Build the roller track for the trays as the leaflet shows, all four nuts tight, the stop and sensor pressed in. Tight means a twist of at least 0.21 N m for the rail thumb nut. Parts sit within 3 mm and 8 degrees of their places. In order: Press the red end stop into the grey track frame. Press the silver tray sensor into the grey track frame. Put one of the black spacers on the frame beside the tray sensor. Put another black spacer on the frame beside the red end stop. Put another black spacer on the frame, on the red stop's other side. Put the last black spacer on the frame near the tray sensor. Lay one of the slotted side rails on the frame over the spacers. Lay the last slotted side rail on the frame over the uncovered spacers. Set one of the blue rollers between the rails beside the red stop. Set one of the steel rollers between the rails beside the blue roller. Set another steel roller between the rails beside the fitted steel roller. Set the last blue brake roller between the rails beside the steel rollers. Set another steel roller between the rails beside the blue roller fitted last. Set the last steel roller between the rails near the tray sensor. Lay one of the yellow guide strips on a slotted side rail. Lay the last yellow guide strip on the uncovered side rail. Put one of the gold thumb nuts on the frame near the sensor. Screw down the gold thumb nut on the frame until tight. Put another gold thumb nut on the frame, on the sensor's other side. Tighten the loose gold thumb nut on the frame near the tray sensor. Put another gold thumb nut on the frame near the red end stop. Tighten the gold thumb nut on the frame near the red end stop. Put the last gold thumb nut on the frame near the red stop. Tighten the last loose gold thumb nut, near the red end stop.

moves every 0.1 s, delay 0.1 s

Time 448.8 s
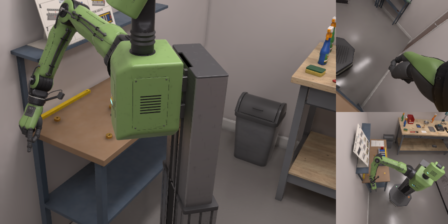C529 R388727592498599516460514410000t533578594i528606624m505540564r490537559e428613621

R501513532502519501500
R500511535501519501500
R499509538499519501500
R498507542498519500500
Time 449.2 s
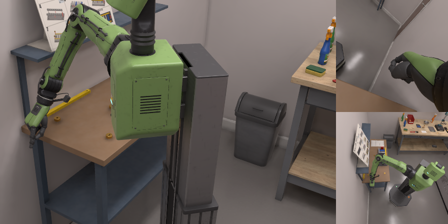C529 R389732608502598517436515425000t533578594i528606624m505540564r490537559e437619627

R497504545497519500500
R497501547495518500500
R500498548494517501500
R502496549493517500500
